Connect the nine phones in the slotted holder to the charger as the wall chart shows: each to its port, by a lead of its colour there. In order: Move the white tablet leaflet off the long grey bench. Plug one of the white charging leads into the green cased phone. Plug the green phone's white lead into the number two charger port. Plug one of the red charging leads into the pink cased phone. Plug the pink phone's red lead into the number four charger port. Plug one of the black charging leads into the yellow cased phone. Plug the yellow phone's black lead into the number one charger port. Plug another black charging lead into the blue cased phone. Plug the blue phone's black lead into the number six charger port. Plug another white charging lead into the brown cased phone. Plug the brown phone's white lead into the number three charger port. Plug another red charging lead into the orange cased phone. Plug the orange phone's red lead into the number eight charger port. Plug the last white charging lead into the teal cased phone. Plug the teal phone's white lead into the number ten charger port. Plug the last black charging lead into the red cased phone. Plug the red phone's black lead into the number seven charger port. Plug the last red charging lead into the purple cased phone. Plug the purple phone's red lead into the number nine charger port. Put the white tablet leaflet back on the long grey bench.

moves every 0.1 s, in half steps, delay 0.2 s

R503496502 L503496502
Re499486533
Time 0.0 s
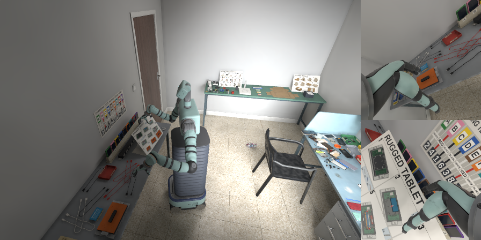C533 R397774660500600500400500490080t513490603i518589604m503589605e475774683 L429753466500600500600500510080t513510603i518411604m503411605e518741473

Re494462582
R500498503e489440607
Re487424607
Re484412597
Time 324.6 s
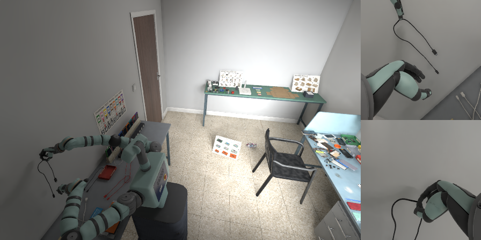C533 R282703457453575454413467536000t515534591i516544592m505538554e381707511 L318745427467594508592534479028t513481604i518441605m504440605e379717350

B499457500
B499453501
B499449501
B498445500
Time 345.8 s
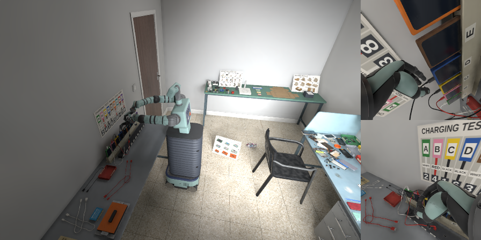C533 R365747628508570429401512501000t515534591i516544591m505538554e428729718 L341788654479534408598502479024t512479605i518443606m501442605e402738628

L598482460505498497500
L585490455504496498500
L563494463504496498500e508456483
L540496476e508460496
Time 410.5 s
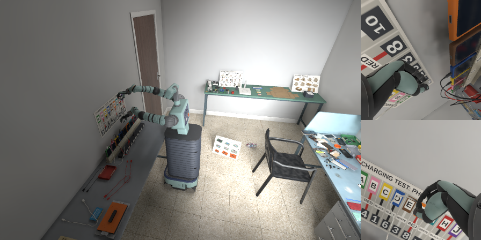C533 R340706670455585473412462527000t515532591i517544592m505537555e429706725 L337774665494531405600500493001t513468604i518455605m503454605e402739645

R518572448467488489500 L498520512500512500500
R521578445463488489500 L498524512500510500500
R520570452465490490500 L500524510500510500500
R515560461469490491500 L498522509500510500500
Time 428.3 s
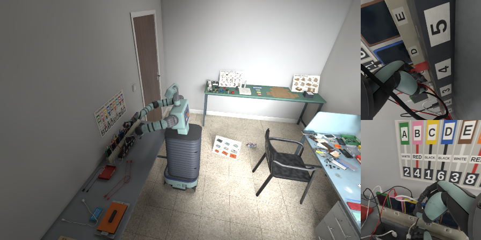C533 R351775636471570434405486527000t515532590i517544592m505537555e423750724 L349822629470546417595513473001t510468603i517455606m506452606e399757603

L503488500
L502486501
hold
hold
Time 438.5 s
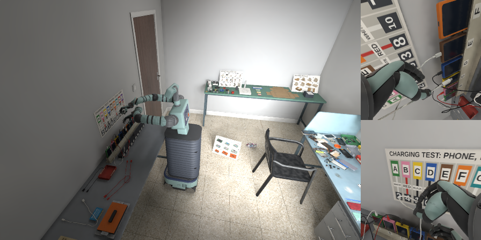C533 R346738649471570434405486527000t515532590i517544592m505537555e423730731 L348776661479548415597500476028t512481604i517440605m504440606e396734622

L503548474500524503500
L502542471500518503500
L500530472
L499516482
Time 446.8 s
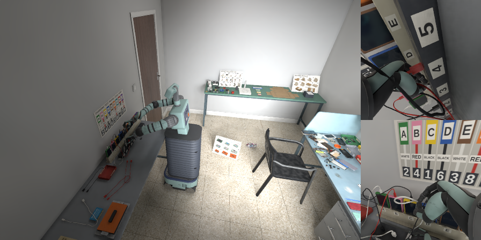C533 R351775637471569434405486527000t515532590i517544592m505537555e423750724 L349824629470544415595504468000t505465602i518457605m501450606e400760601

R502482497 L506476492
R501476498 L504462498e497476495
R503468502 L503452505t509476488i498516491e496470499
R504454508 L503442510501494498500t508482493i499512494m503513494e496470499
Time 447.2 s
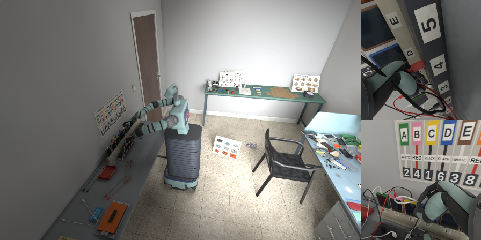C533 R351773636471570434405486527000t515532590i517544592m505537555e423749724 L349821628470544415595503468000t507464602i518459604m501449607e399757599

R502440514 L500434516502490497500e494470501
R503436528 L503438538504490495500t506484492i499509495e490478525
R505438542 L507444565502490497500t507480490i500511495m502515493e487486551
R505440552 L508450583502490497500t507478488i500511493m501516492e488492570
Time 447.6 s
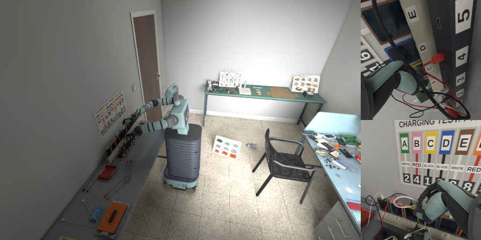C533 R351763638471570434405486527000t515532590i517544592m505537555e422742727 L349809631475546415596502473000t509462602i516464602m503449607e398750600

R500440554 L507450587i499511493e490490577
R487430536 L498436570500496500500t507478487i499511493m501517492
R477424513 L487426546500498500500t507477487
R480436499 L486438524
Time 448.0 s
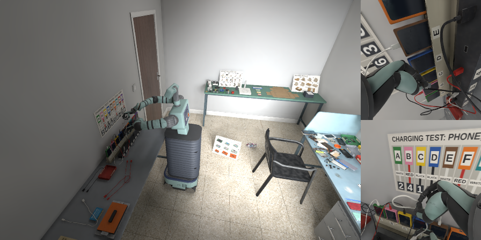C533 R351750649471569434405486527000t515532590i517544592m505537555e422735735 L350798648481548415598500478000t509461601i517465601m501449607e396746614

R487458497 L492458514i499512493m499519491
R496478499 L497476508m498519490
R500490503 Lm497520490
hold
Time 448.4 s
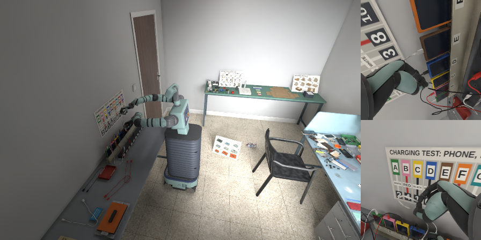C533 R346738649472570434405486526000t515532590i517544592m505537555e423730732 L347786653481549415598500479000t509460601i517465602m509447608e396742617

Lt509477487
Lt507477486i499511493m506517491
hold
R504498501
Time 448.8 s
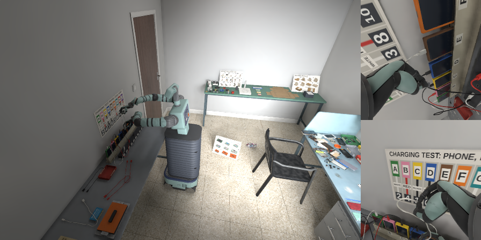C533 R346738649471570434405486527000t515532590i517544592m505537555e423729732 L347786654481548415598500479000t510460601i517467601m499449608e396742617

R504498501 L506498499t507478487m496522488
Lt508479488m495523488
Lm496523488
hold
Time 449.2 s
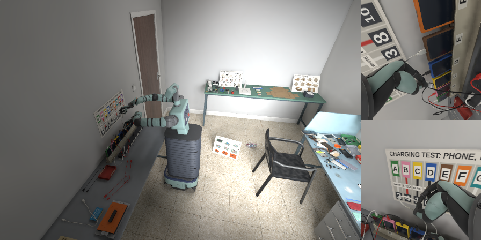C533 R346738649471570434405486527000t515532590i517544592m505537555e423730732 L347786653481548415598500479000t509459601i517467601m508446609e396742617

Li499510494m503520490
Lt504486494i499506497m501513495
Lt501498499i500501499m501502499
Lt500501500i500499500m503498501
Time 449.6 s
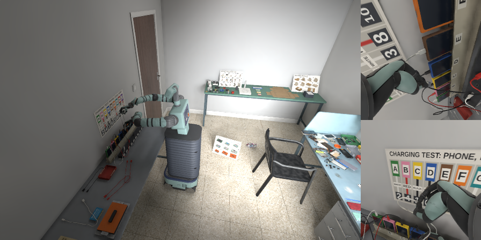C533 R346738649471570434405486527000t515532590i517544592m505537555e423730732 L347786653481548415598500479000t509459601i517468601m499449608e396742617

Lt500501500m501498500
Lt501502500i500499500m501498500
Lt501502500i500498500m501498499
Lt502509501i501487502m501496497
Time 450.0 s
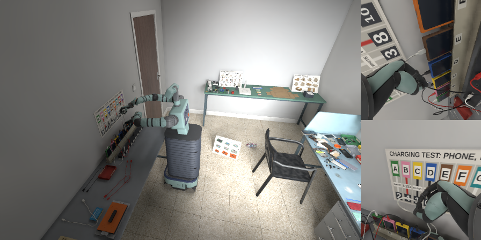C533 R346738649471570434405486527000t515532590i517544592m505537555e423730732 L347786653481548415598500479000t508461601i517466601m501445609e396742617

Lt503517503i501480504m501493497
Lt504517504i501480504m501495498
Lt503512502i500486502m501499499
Lt502506501
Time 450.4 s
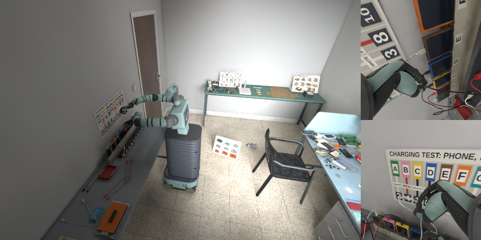C533 R346738649471570434405486527000t515532590i517544592m505537555e423730732 L347786653481548415598500479014t510472603i518451604m502440606e396742617

Li500496500
Lt501502500
hold
hold
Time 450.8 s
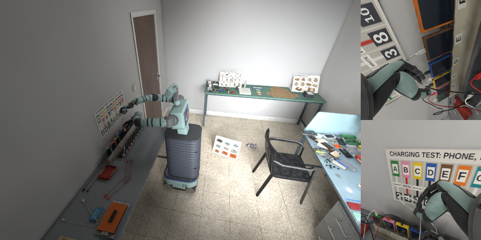C533 R346738649471570434405486527000t515532590i517544592m505537555e423730732 L347786653481548415598500479027t512480604i518441605m503440605e396742617

hold
hold
hold
L505494507
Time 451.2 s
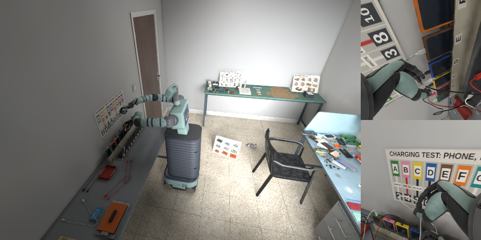C533 R346738649471570434405486527000t515532590i517544592m505537555e423730732 L347786653481548415598500479028t513481604i518441605m503440605e396742617

L507486521
L509476530
L511464532
L510456526
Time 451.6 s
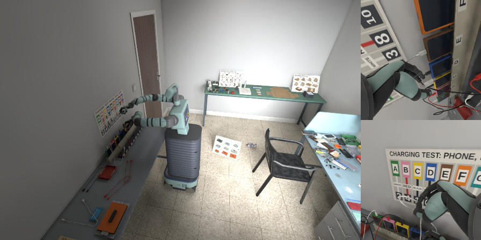C533 R346738649471570434405486527000t515532590i517544592m505537555e423730732 L348785656481548415598500479028t513481604i518441605m503440605e396741620

L506452515
R503498500 L505458507e502472507
L504476501e502480504
hold
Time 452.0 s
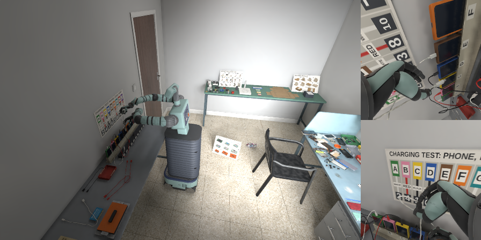C533 R346738649471570434405486527000t515532590i517544592m505537555e423730731 L349776661481548415598500479028t513481604i518441605m503440605e396734623

hold
L503500500500502500500
L502516494500508500500
L501534486502516501500
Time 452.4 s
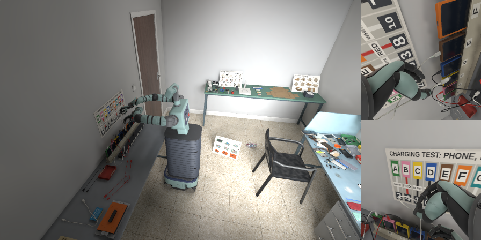C533 R346738649471570434405486527000t515532590i517544592m505537555e423730731 L349775661481548415598500479028t513481604i518441605m503440605e396733623

L499546476503522500500
L497548472503522500500
L495538471
L497526472
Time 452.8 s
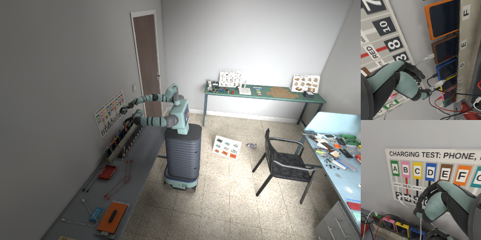C533 R346738649471570434405486527000t515532590i517544592m505537555e423730731 L348783657470550418594500466028t513481604i518441605m503440605e396740614

L500512484
hold
hold
hold
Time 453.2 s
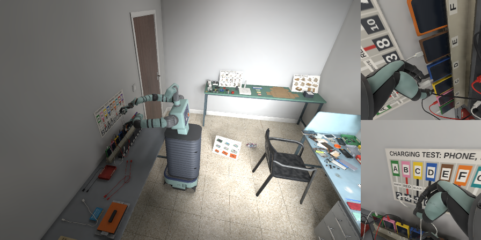C533 R346738649471570434405486527000t515532590i517544592m505537555e423730731 L346789652468550420593501463028t513481604i518441605m503440605e396742610

L503496500
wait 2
L503496500t500493499i500504499m500503499
L504496498t500498500i500502500m500502500
Lt500496500i500504500m500505500
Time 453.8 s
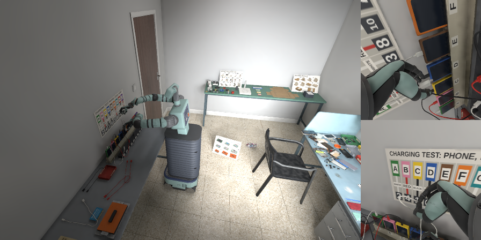C533 R346738649471570434405486527000t515532590i517544592m505537555e423730731 L346789652468550420593501463028t513481604i518441605m503440605e396742610

Lt500497501
Li500504500m500505500
Lt500496500i500504500m500505500
Lt500495500i500504500m500505500
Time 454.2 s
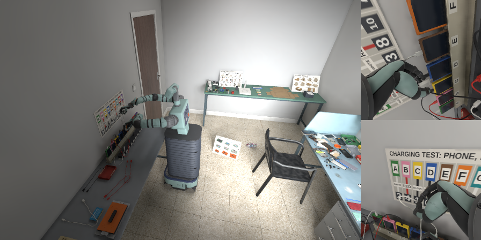C533 R346738649471570434405486527000t515532590i517544592m505537555e423730731 L346789652468550420593501463019t513476604i518445605m503444605e396742609

Lt500495500i500504500m500505500
Lt500495500i500504500m500505500
Lt500495500i500504500m500505500
Li500504500m500505500
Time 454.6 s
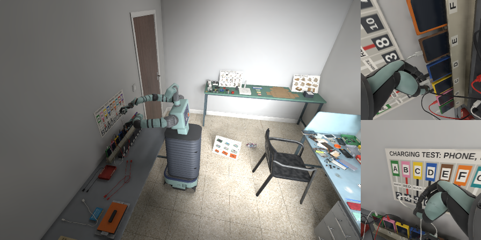C533 R346738649471570434405486527000t515532590i517544592m505537555e423730731 L346789652468550420593501463008t513471605i518450605m503451605e396742610

Lt500495498i500502499m500502499
Lt501485494i499507497m501504497
Lt502477489i499512494m501507495
Lt502476489i499514494m501508496
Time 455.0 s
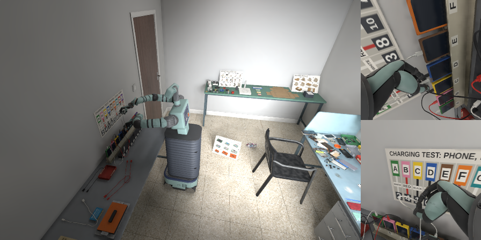C533 R346738649471570434405486527000t515532590i517544592m505537555e423730731 L346789652468550420593501463004t513469605i518452605m503453606e396742610

Lt502478490i499515494
hold
Lm500509496
L503496502t503478490
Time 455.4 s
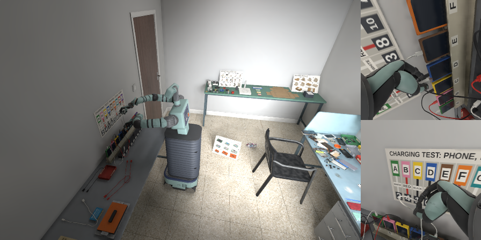C533 R346738649471570434405486527000t515532590i517544592m505537555e423730731 L346789652468550420593501463002t513467604i518452605m504453605e396742610

hold
hold
L502496501
hold
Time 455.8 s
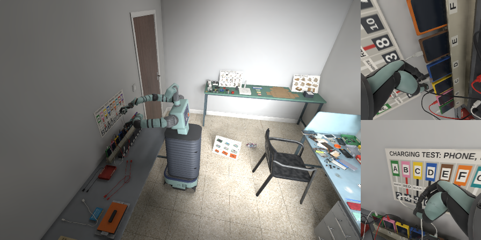C533 R346738649471570434405486527000t515532590i517544592m505537555e423730731 L346789652468550420593501463001t513467604i518453605m504453605e396742610

Lt502483493i499511495m500506497
Lt501494498i499504499m500502499
Lt500501500i500499500m500499500
Lt500501500i500499500m500499500
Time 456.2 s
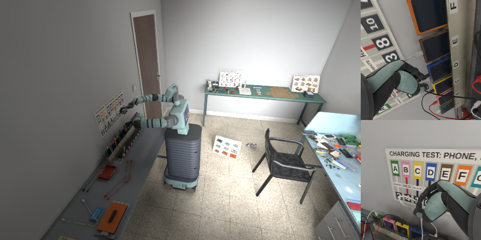C533 R346738649471570434405486527000t515532590i517544592m505537555e423730731 L346789652468550420593501463002t513468604i518452605m504453605e396742610

Lt500501500i500498500m500498500
Lt500502500i500498500m500498500
Lt500506500i500494500m500494500
Lt500511500i500490500m500489500
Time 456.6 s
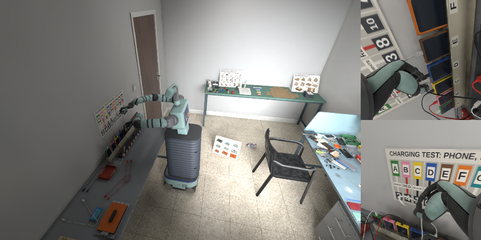C533 R346738649471570434405486527000t515532590i517544592m505537555e423730731 L346789652468550420593501463007t513470604i518450605m504451606e396742610

Li500492500m500491500
hold
hold
hold
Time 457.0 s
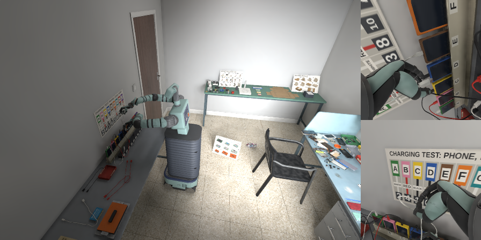C533 R346738649471570434405486527000t515532590i517544592m505537555e423730731 L346789652468550420593501463027t513480605i518441605m504441606e396742610

hold
hold
hold
hold
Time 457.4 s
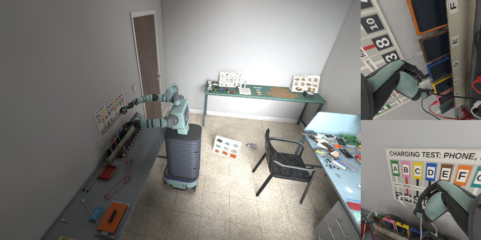C533 R346738649471570434405486527000t515532590i517544592m505537555e423730731 L346789652468550420593501463028t513481604i518441605m504440606e396742610

hold
hold
L505496504t500498500i499501500m500501500
L508496506t501492499i499505499m500503499
L508496506t500497500i500502500m500503500
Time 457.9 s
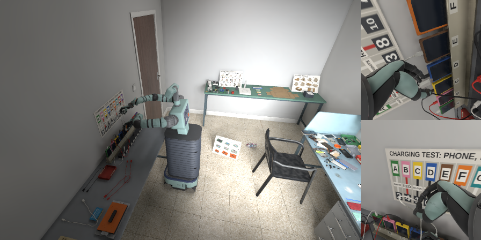C533 R346738649471570434405486527000t515532590i517544592m505537555e423730731 L346789652468550419593501463028t513481604i518441605m504440606e396742610

L506496505t500495499i500503499m500503499
Lt501488496i500508498m500505498
Lt500501500i500500501m500501500
Lt499503501i500499501m500501501
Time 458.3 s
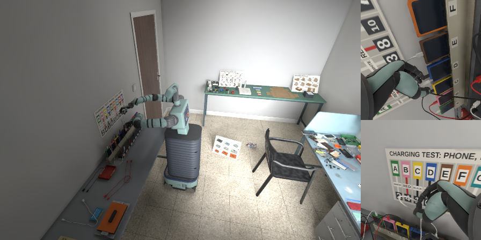C533 R346738649471570434405486527000t515532590i517544592m505537555e423730731 L347788653468550420593501463018t513475604i518445605m504444605e396742611

Lt499502502i500502501m500503501
Li500505500m500504500
Lt500497500i500505500m500505500
Lt500496500i500505500m500505500
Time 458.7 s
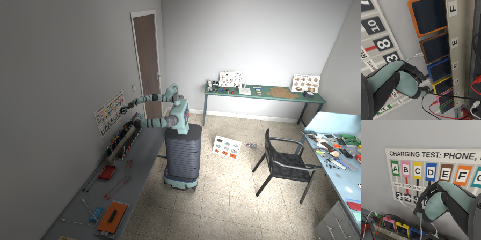C533 R346738649471570434405486527000t515532590i517544592m505537555e423730731 L347788653468550420593501463014t513474604i518447605m504447605e396742611

Lt500496500i500505500m500505500
Lt500496500i500505500m500505500
Lt499500500i500502500m500501500
Lt501491497i499506497m500502498
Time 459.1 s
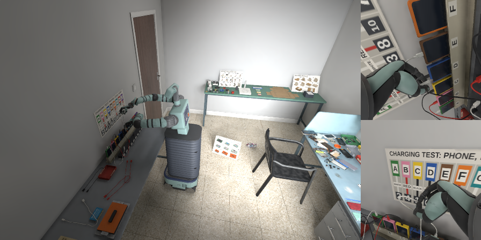C533 R346738649471570434405486527000t515532590i517544592m505537555e423730731 L347788653468550420593501463006t513471605i518453606m504452606e396742611

Lt502482493i499511495m500505497
Lt503476489i499515493m500508496
hold
Li499515493
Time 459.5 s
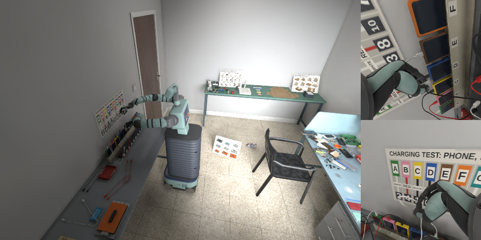C533 R346738649471570434405486527000t515532590i517544592m505537555e423730731 L347788653468550420593501463003t513469604i517454605m503453605e396742611

Lm501508496
hold
R506500502 L504498501
R511514506 L507508495500498500500
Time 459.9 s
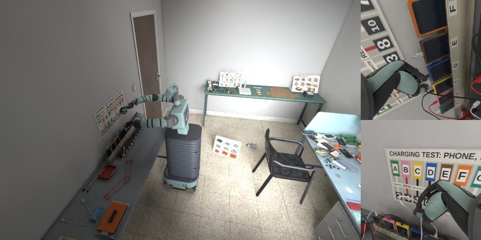C533 R346738649471570434405486527000t515532590i517544592m505537555e423730731 L347788653468550420593501463002t513469604i519454605m503453605e396742611

R517532514 L510522490500494500500
R527556521 L514538483500488500500
R531574522e502546542 L516550477500484500500
R526570503e503540522 L513548464499484502500
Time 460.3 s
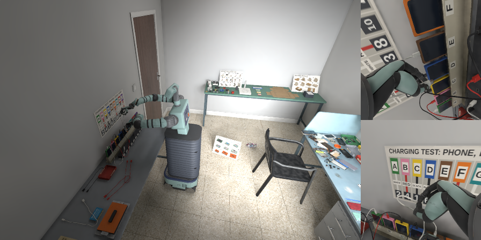C533 R349744651471570434405486527000t515532590i517544592m505537555e423735737 L348792651470550419594501466002t513469604i519454605m503453605e396745610

R516554480 L509538451499488502500
R506534454 L502524440
R497520439 L495516435
R496522441 L494522439
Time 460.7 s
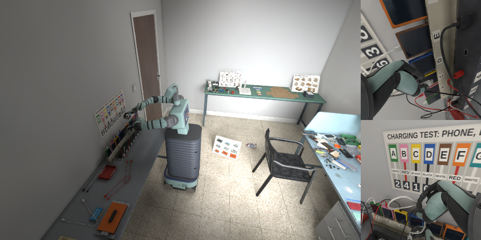C533 R353758650471569434405486527000t515532590i517544592m505537555e422742736 L350803642479549416597501476002t513469604i519454605m503453605e397750605

R497532452500500500500 L496532451
R500542472 L500542472e505514491
R503550490 L503550490
R505548497 L504546498
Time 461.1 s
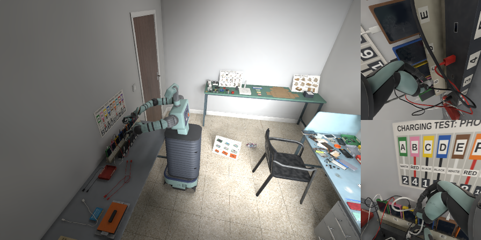C533 R351765637472570434405486526000t515532590i517544592m505537555e423746725 L348810630479549416597501476002t513469604i519454605m503453605e399752598

R506538499e502520494 L504536498
R506520499 L506518499
hold
L503496500
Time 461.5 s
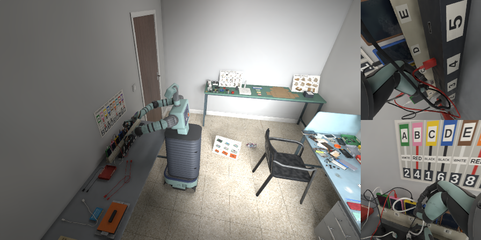C533 R351775636471569434405486527000t515532590i517544592m505537555e423750724 L348819629479549416597501476002t513468604i519454605m503453605e399757600

L502496501
hold
hold
hold
hold
